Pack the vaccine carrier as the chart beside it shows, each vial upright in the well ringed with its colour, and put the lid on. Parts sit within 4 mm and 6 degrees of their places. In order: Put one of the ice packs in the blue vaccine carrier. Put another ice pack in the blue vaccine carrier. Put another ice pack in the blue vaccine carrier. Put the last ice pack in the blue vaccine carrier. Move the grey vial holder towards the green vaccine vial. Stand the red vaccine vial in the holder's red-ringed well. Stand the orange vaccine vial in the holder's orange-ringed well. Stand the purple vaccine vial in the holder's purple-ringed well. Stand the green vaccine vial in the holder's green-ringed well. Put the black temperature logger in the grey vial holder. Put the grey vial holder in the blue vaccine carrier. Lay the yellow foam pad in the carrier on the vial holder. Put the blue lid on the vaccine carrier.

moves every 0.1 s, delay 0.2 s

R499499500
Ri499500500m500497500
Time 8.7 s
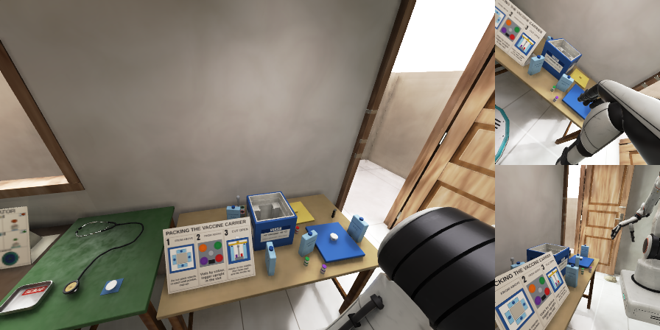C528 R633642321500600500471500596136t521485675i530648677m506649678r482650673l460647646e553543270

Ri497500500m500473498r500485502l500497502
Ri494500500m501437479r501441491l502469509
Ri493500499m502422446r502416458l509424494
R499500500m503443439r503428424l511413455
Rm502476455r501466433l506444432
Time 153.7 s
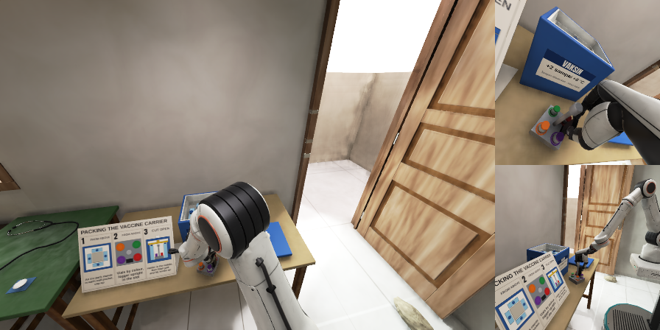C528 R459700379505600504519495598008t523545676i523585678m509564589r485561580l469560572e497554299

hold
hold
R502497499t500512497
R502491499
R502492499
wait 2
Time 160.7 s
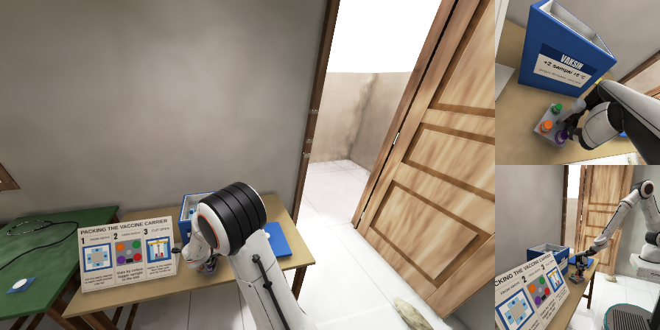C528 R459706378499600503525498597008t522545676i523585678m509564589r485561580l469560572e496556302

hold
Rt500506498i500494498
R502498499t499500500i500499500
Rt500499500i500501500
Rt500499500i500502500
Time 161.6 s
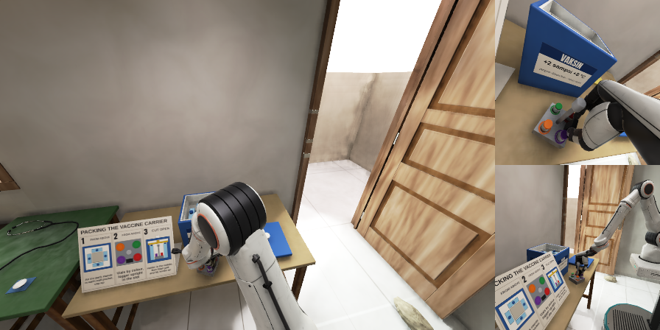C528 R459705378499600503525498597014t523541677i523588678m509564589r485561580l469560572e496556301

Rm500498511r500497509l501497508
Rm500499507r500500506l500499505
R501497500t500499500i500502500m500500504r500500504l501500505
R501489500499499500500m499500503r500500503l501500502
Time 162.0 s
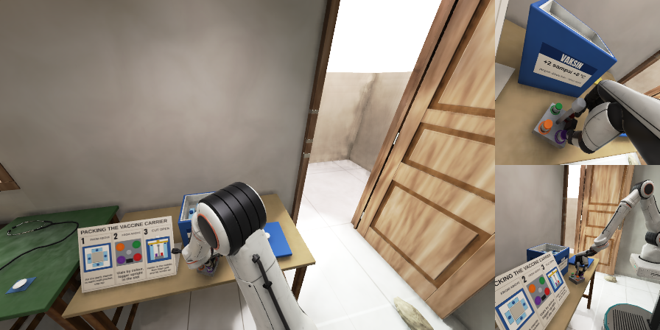C528 R459705378499600503525498597020t522537677i522596678m509561599r486558589l469557580e496556301

R501478500498498501500r500500503l501500502
R501467500498495501500m500500503r500500503l500500502
R502460500499491502500m500500503r500500503l500500502
R502455499500486503500m500500503
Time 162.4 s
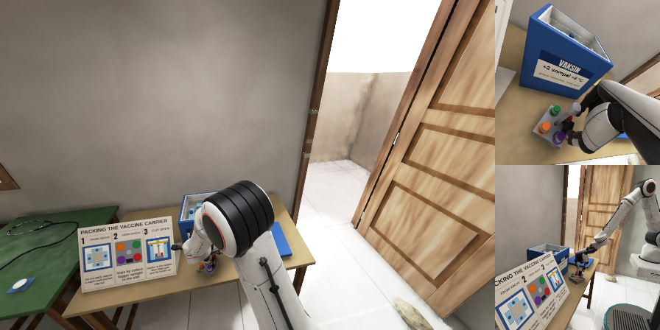C528 R459695378498600501519500598022t522536677i522598678m509561602r486557592l469557583e501552297

R503455499500484503500m500500503l501499501
R502458500500484503500l501499501
R502465500500485503500
R502474500499487503500
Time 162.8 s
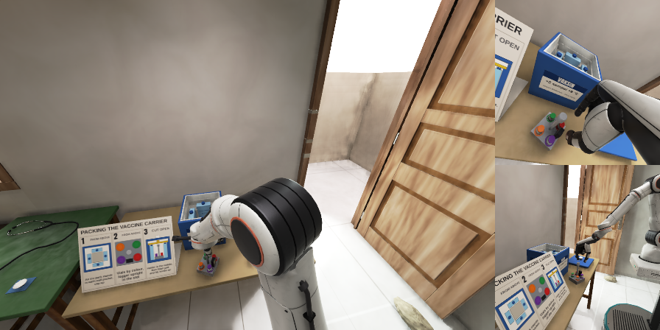C528 R459678378494600501499499600022t522536677i522598678m509561605r486557594l470556584e515544285

R501479500499489503500
R501483500499491502500
R501487500499492501500
R501490500499493501500
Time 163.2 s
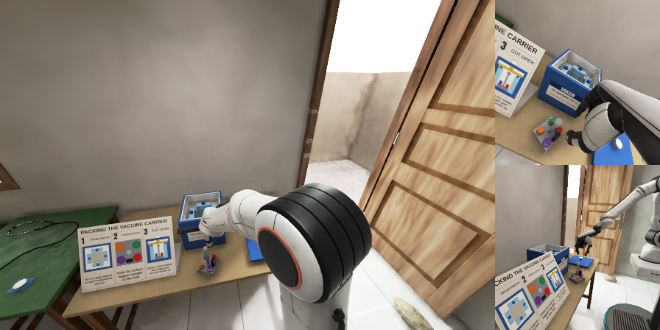C528 R459668378491600499481500598022t522536677i522598678m509561605r486557594l470556584e521542279

R500491500500494502500
R500492500500494502500
R500493499499494501500
R500494499499494501500
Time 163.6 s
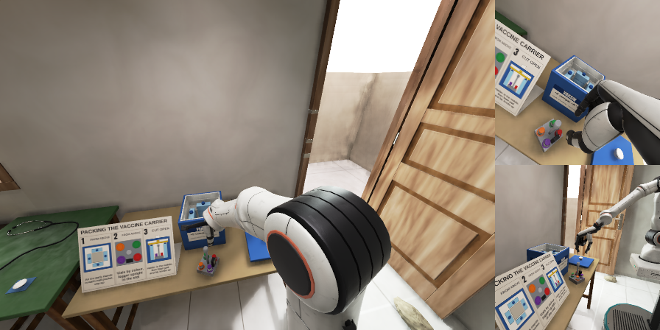C528 R459664378489599497472500596022t522536677i522598678m509561605r486557594l470556584e523541278

R500495500500494502500
R500496500500494502500
R499497500499494501500
R499499500499493501500
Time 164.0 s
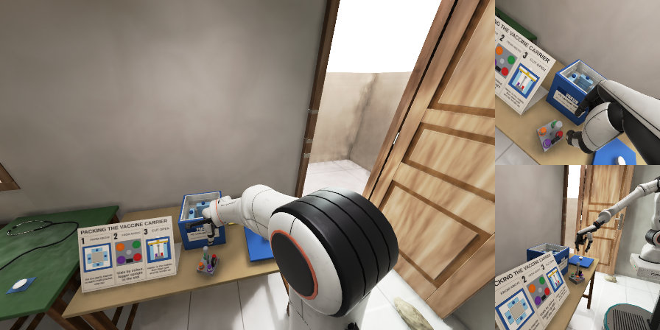C528 R458662378488599496463499593022t522536677i522598678m509561605r486557594l470556584e524541277

R499500500499492502500
R499502499499492502500
R498505500499492502500
R496510500499491502500
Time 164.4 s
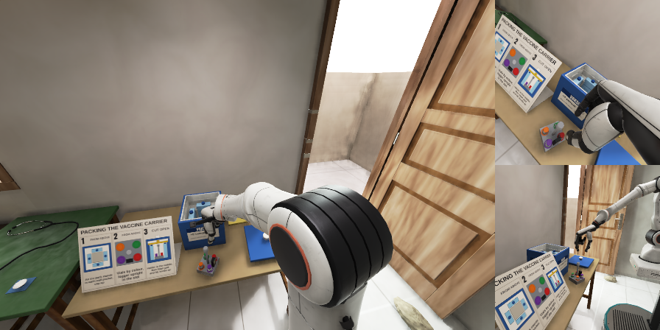C528 R457663378487599492451500587022t522536677i522598678m509561605r486557594l470556584e524541280

R496514501499490502500
R496519500499489502500
R495522501499488502500
R494524501499489503500
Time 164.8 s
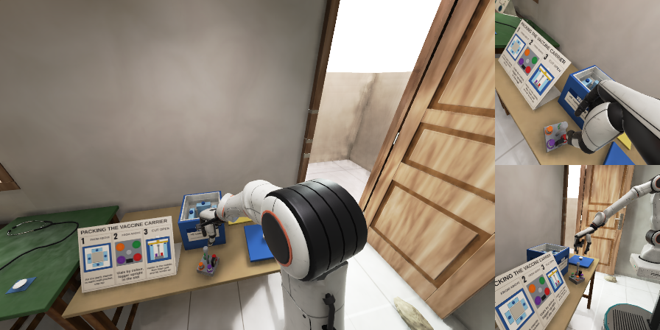C528 R455670378486598488438500578022t522536677i522598678m509561605r486557594l470556584e521543287

R495523501499490503500
R497519500499492502500
R499514499500495501500
R500507499
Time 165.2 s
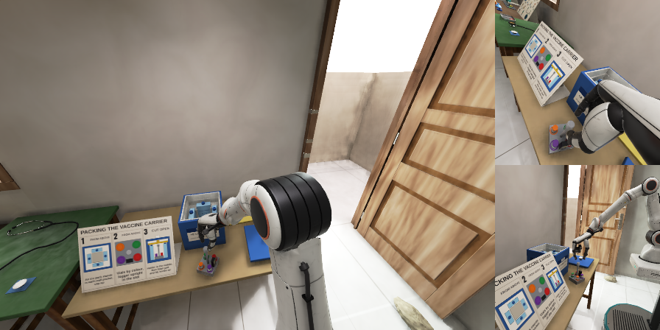C528 R453679379485598485428500569022t522536677i522598678m509561605r486557594l470556584e518548298

R501501499
hold
hold
hold
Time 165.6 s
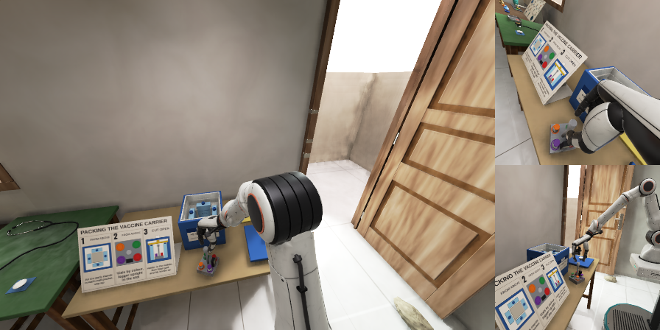C528 R452681379485598485427499568022t522536677i522598678m509561605r486557594l470556584e517548300

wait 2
R498507501
R496514503t500503500i500496500
R497516503t500505500i500494500
R500511501500500500500
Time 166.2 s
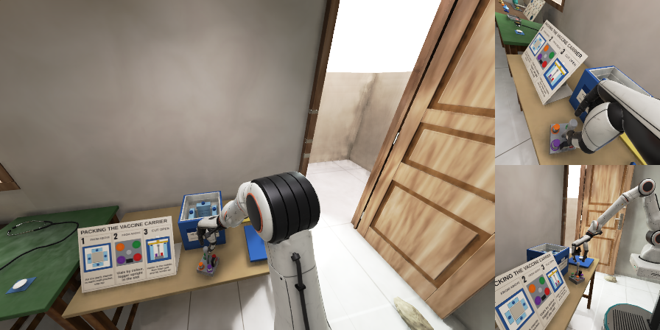C528 R451684379485598485427500568021t522537677i522597678m509561605r486557594l470556584e516550302

R501505499t500504500i500494500
R501501499t499504500i500494500
Rt499504500i500494500
Rt499504500i500493500
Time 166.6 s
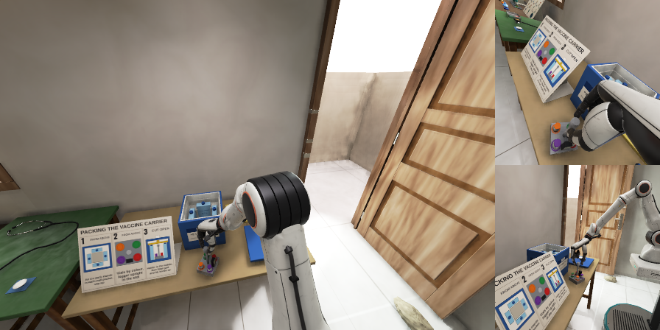C528 R451688380485598485427500568011t522543677i522589679m509561605r486557594l470556584e515551305

Rt500504500i500499499
Rt500501500i500497499
R501499499t501508498i502490497m500500498r500500498l500500499
Rt502515495i503482495m500499495r500500496l501500496
Rt502520494i504478493r500500496
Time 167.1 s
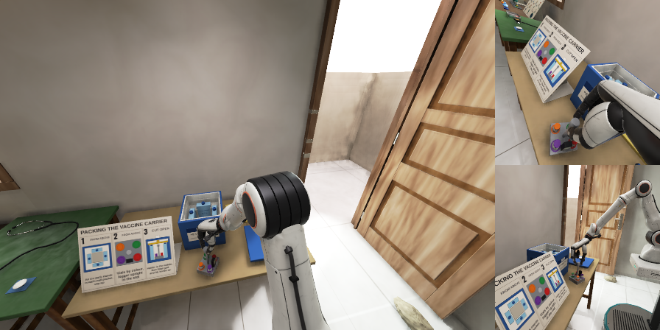C528 R451688380485598485427500568008t521545677i522587678m509562605r486557594l470556584e515551305

Ri503480493m500500495r500500496l501501496
Rt502520494i503480493m500500495r500500496l501501496
Rr500501496
Rm500500496r500501496l500501497
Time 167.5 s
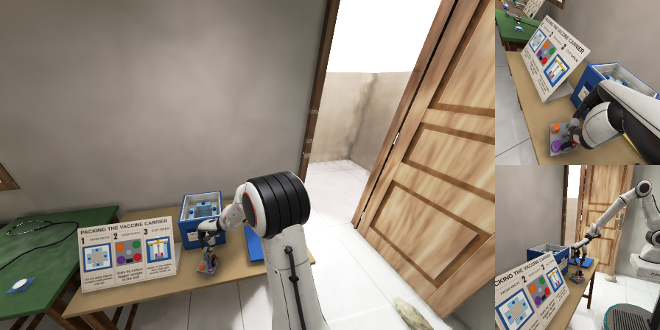C528 R451688380485598485427500568006t521546677i523584678m509561599r486557589l470556580e515551305

Rm500500496r500501496l500501497
hold
R500498499m500500496r500501496l500501497
hold
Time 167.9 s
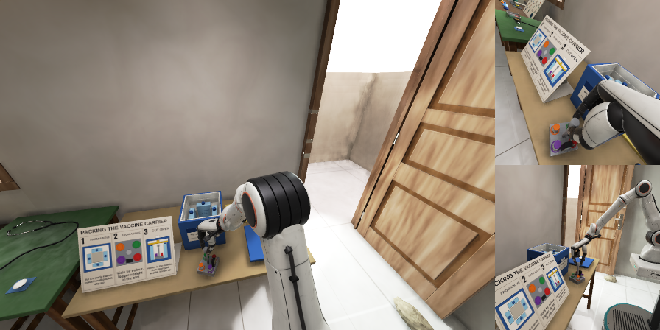C528 R451688380485598485427500568006t521546676i523585678m509561594r486558583l470558575e515551305

Rm500501497r499501497l500501498
hold
Rm500502498r499502499l500501499
R501493499
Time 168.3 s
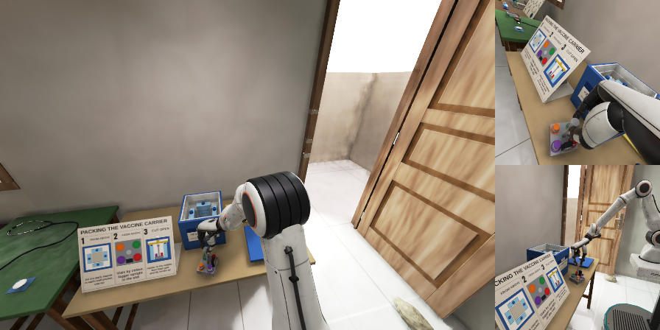C528 R451687380485598485427500568006t521546676i523585678m510562590r486559580l469559573e515551305

R501483499
R501472499500501500500
R502462499500504500500t504521494r500501499
R501456500500506500500
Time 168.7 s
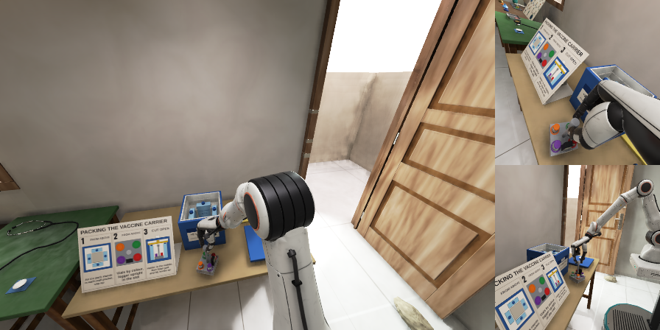C528 R451679380485598485428499570007t521546676i523585678m510564589r485560580l469560572e516549300

R501452500500508500500
R501452499500509500500
R501454499499510500500
R501455499499510499500
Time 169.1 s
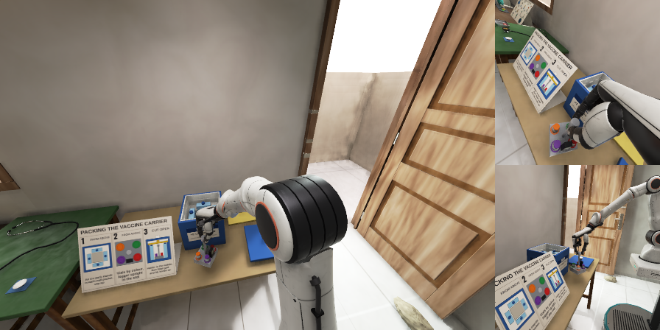C528 R451662380483598487436499577007t521546677i523585678m510564589r486561579l469560572e521543287

R501456500500510499500
R501455500500510499500
R501454500500511500500
R500453504500512500500
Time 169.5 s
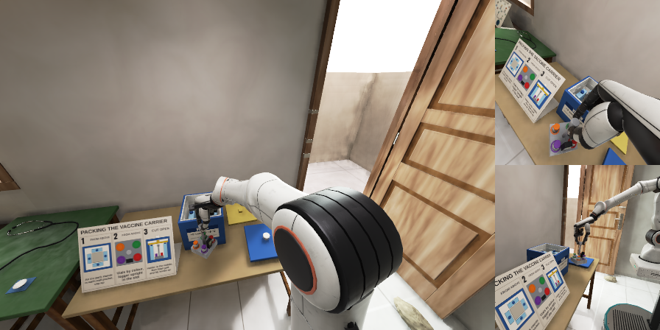C528 R451643380481598490449499586007t521546677i523585678m510564589r486561579l469560572e526540275

R498454510499513499500
R495457520499515499500
R492464531500516499500
R489474541500516499500
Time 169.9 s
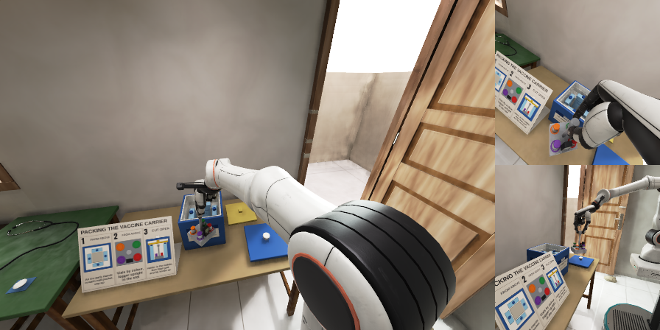C528 R450624384479598493468500595007t521546677i523585678m510564589r486561579l469560572e528540271

R487485548500515500500
R486494550501514500500
R487498551501514500500
R486500551501514500500
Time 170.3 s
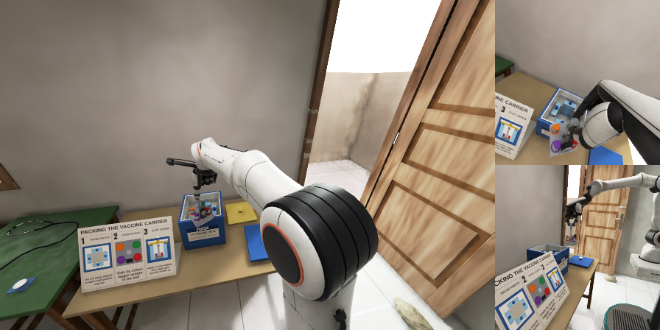C528 R444616407478598498493501600007t521546677i523585678m510564589r486561579l469560572e519543285

R487502551501514500500
R487508550502515500500
R487516547502516500500
R490528535502516500500
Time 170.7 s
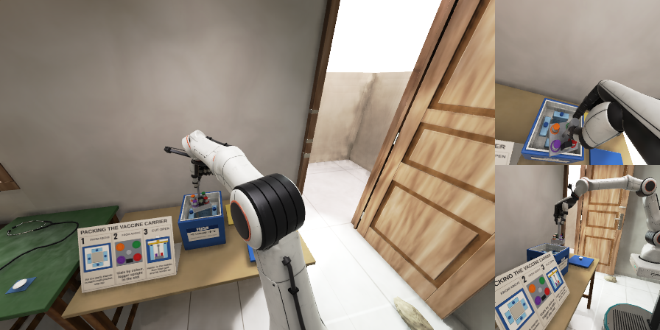C528 R439618426478598501512502599007t521546677i523585678m510564589r486561579l469560572e507552303

R494541520502515499500
R498545507502512500500
R500541501501508500500
R501531499501504500500
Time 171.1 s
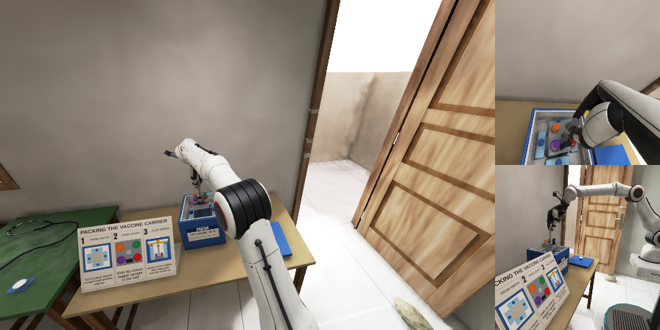C528 R436634437479598506533501594007t522546677i523585678m510564589r486561579l469560572e499562313

R501523499
R501512499
R502504499
Rt504521493i502481493
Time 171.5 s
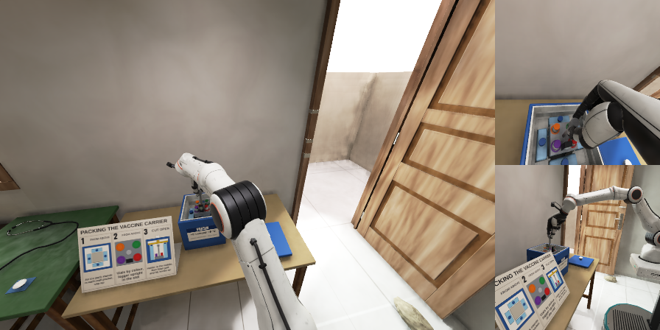C528 R436645437480598508536500593007t522546677i523585678m510564589r486561579l469560572e498563314

hold
hold
hold
hold
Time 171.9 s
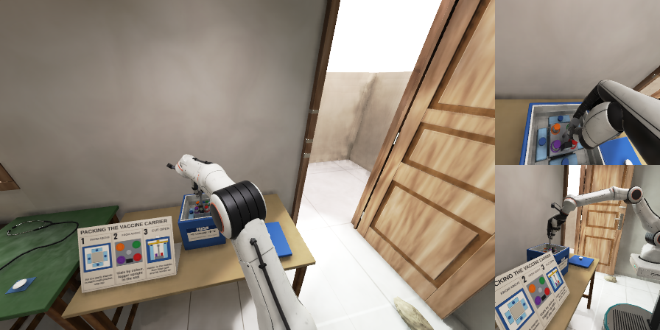C528 R436645437480598508536500593006t522546676i522585678m510564589r486561579l469560572e498563314

hold
R502499499
hold
hold
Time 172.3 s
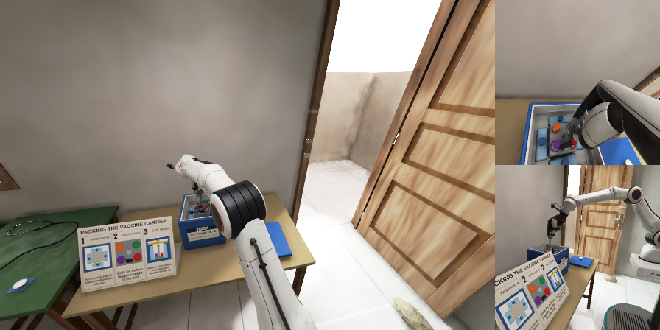C528 R436645437480598508536500593006t522546676i522585678m510564589r486561579l469560572e498563314

hold
hold
hold
hold
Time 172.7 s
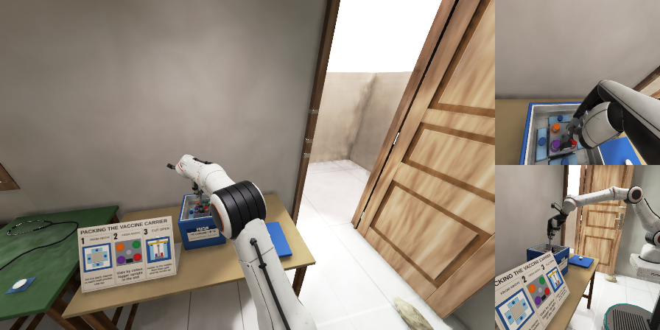C528 R436645437480598508536500593006t522546676i522585678m510564589r486561579l469560572e498563314

R501501500500497500500
R501504500501494500500
R501506500501495500500
R501505499
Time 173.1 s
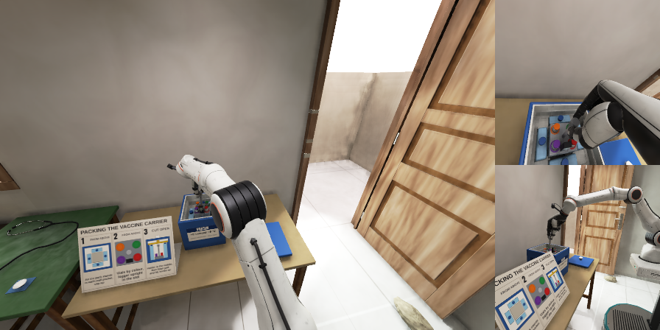C528 R436647437480598507531499595006t522546676i522585678m510564589r486561579l469560572e498563314

R501506499
R501508499
R501511499t502520494
R501514499
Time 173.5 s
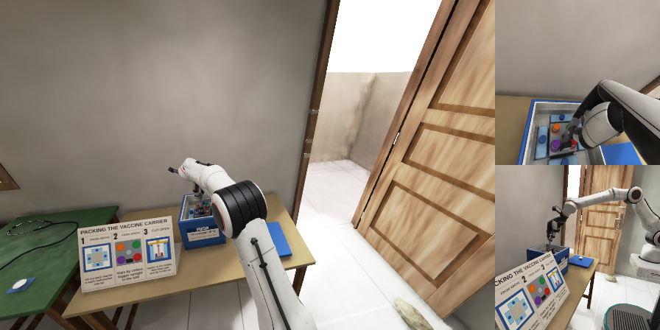C528 R436650437480598507531499595006t522546676i522585678m510564589r486561579l469560572e498564315

R501522499
R502531499
R501540499
R501543500
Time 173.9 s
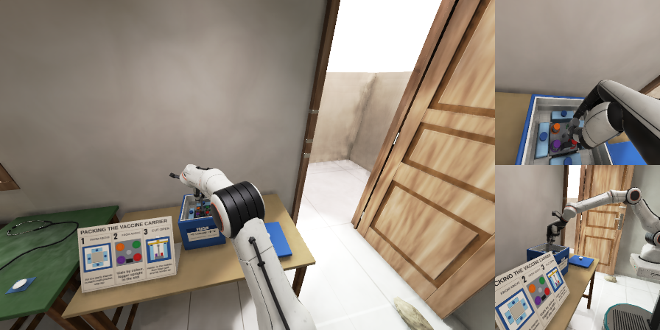C528 R436663437480598507531499595007t522546676i522585678m510564589r486561579l469560572e497566317

R501538499
R502530499
R501519499
R501511499
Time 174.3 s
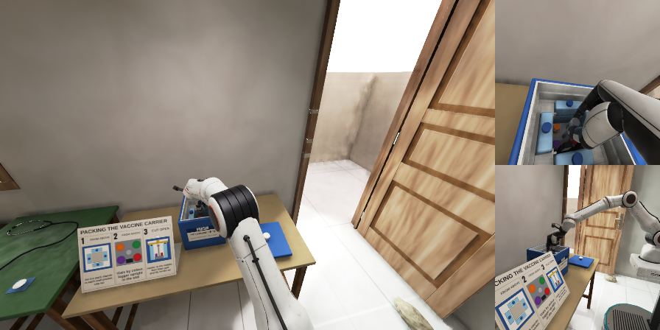C528 R436679437480598507531499595007t522546676i522585678m510564589r486561579l469560572e494571321

R501504499
hold
hold
Rt501515495i502485495
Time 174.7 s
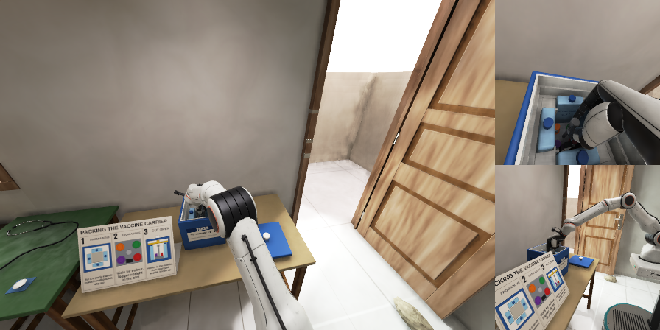C528 R436681437480598507531499595007t522546676i522585678m510564589r486561579l469560572e494573322

Rt501505499i501495499
Rt500499500i500501500
Rt500499500
Rt500499500i499502500
Rt500498500i499502500
Rt500495500i499506500m500499502r500499502l500499502
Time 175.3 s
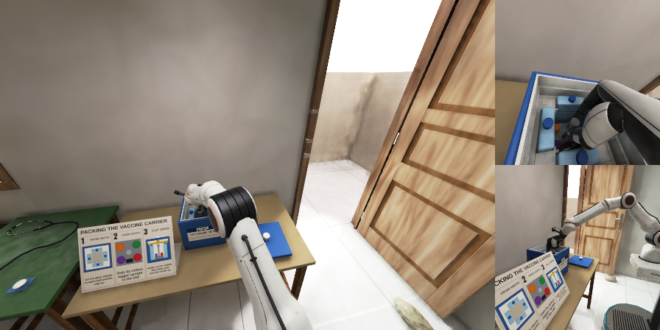C528 R436681437480598508531499595010t521544677i522587679m510564589r486561579l469560572e494573322

Rt500491500i499509500m500500503r500496504l500500504
Rt500494500m499498510r500497509l501498505
Ri500504500m499499507r500499506l501497508
Rt500501500m499499511r500500504l501498505
R501497499t500499500i500500499r500500503l500500504
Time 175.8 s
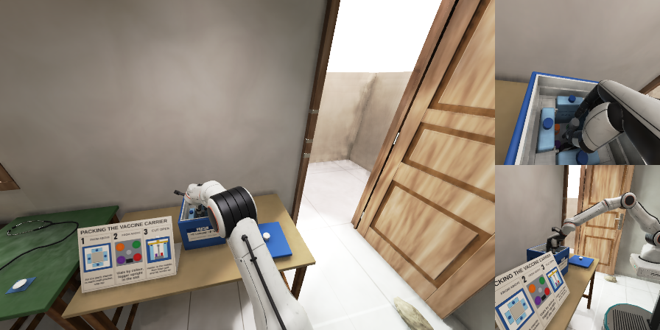C528 R436681437480598508531499595022t521536677i521597679m509562595r486557586l469558577e494573322

R501489499t500498500i500502500m500500507r500500503l501500502
R501478500499500500500i500502500r500500503l501500502
R502467500t500498500i500501500r500500503
R504460501r500500503l500499502
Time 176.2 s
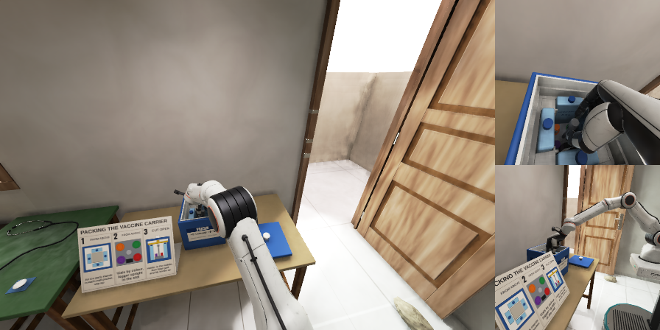C528 R436678437479598507531499595023t521535677i521599678m509561604r486557590l469557582e494571321

R509455505500499500500
R516455510499497499500
R526463517499496498500r500500501
R534472524499494498500l501500500
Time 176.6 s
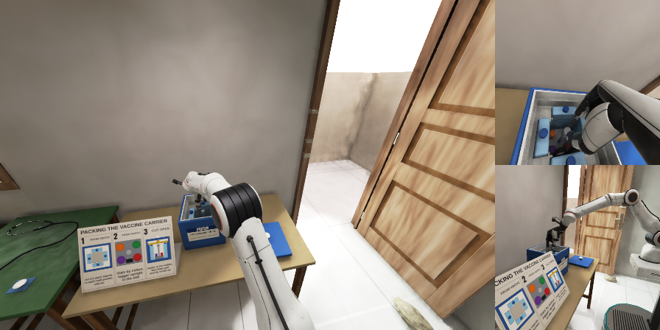C528 R438661439480598507530499595025t521534677i522599678m509561605r486557593l469556584e499566318

R540485528499493498500
R542494529500493498500
R542499529500494498500
R542500529500494498500
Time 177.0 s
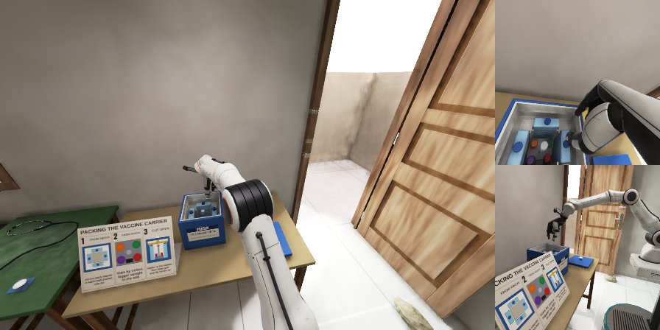C528 R455651451484599503519500598025t521534677i522599678m509561605r486557594l470556584e505567323

R543502529500493498500
R542503529501493498500
R542507529501493497500
R539515527501492497500
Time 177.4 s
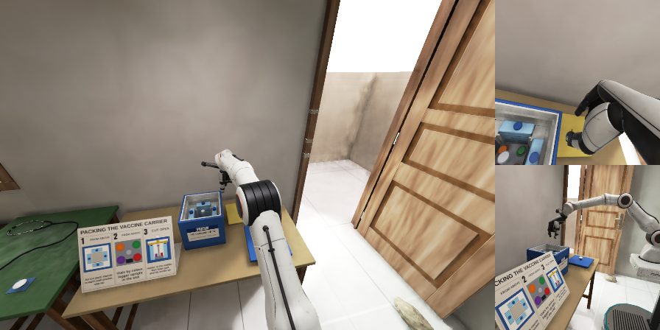C528 R471652462486599501510501599025t521534677i522599678m509561605r486557594l470556584e512574331

R532527523501492497500
R526537518501492497500
R516544511501492497500
R509549505502492497500
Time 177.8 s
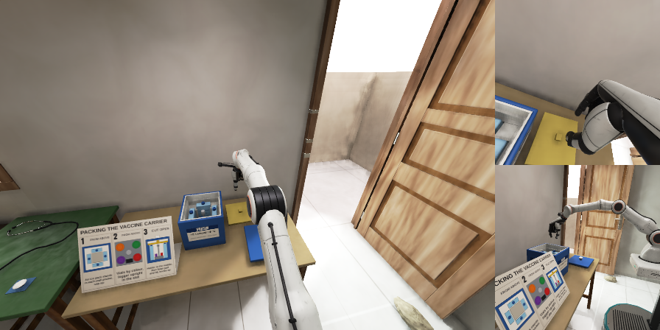C528 R488663474492600499496501600025t521534677i522599678m509561605r486557594l470556584e517586341

R502552501502493498500
R500552499501494498500
R499552499501494498500
R498551499502494498500
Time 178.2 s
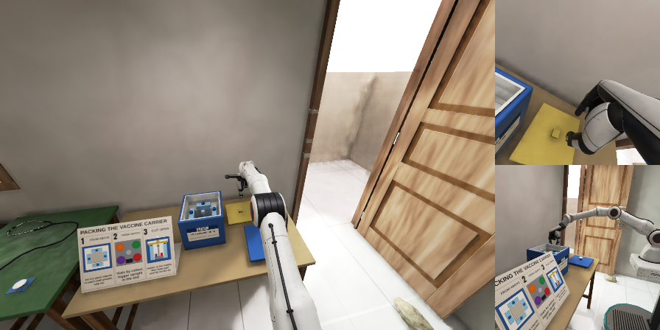C528 R491685476497600499485501599025t521534677i522599678m509561605r486557594l470556584e518596345

R499544498502496499500
R499535498501497499500
R500525499
R499517499
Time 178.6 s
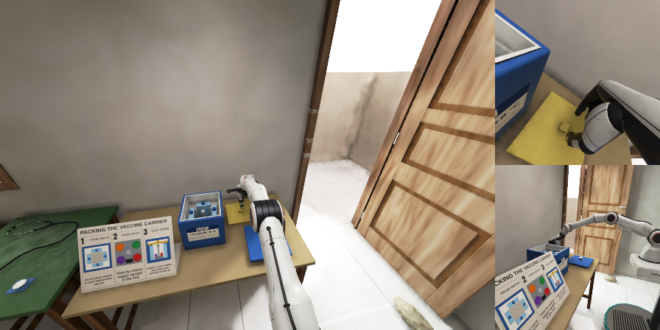C528 R491703476499600500478500598025t521534677i522599678m509561605r486557594l470556584e518606349

R500508499
hold
hold
hold
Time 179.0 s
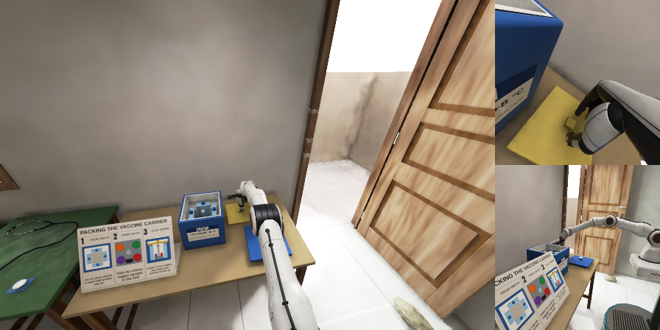C528 R491710476499600500477500597025t521534677i522599678m509561605r486557594l470556584e518608349

hold
hold
R499499499
hold
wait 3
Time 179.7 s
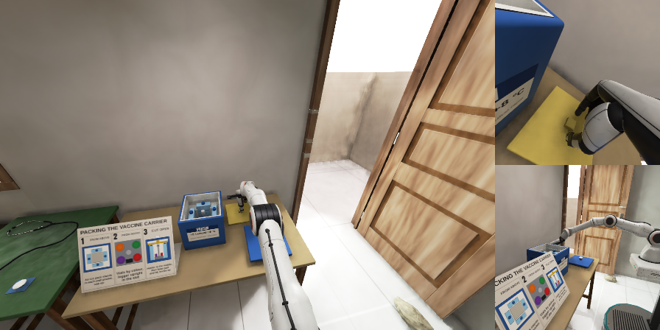C528 R490710476499600500477500597025t521534677i522599678m509561605r486557594l470556584e518608349

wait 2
R499506502
R499513505t500503500i500497500
R499516503t500505500i500495500
R500511501t500505500i500495500
R500505499t500505500i500494500
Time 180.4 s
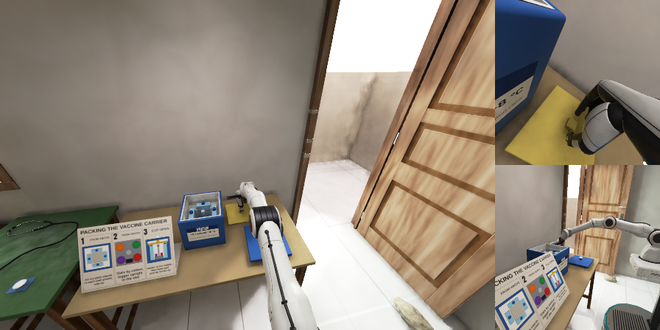C528 R490714478499600499477500597021t521536677i522597678m509561605r486557594l470556584e518615350

Rt500504500i500494500
Rt500504500i500494500
Rt500504500i500494500
Rt500504500i500494500
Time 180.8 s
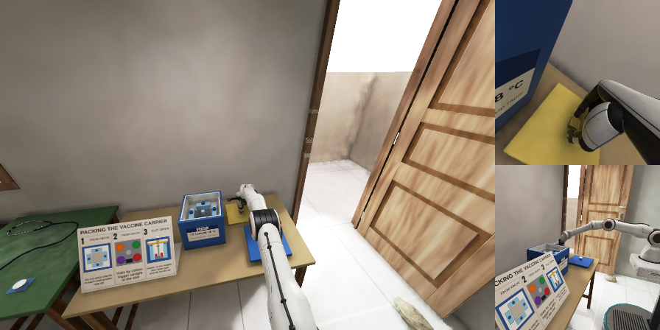C528 R490716478499600500477500597014t521541677i522592678m509561605r486557594l470556584e517616351

Rt500502499i500496499
Rt501507498i501491497m500500498r500500498l500500498
Rt501513496i502487495m500500495r500500496l501500496
Rt501516496i502486496r500500496
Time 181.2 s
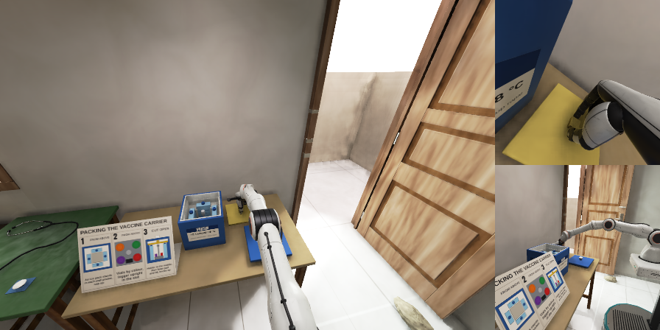C528 R490716478499600500477500597011t521542677i522588678m509561605r486557593l470556584e517616351

Rt501516496i502486496m500500495r500500496l501501496
Rm500500495r500500496l501501496
Rr500500496
R500497500m500500496r500501496l500501497
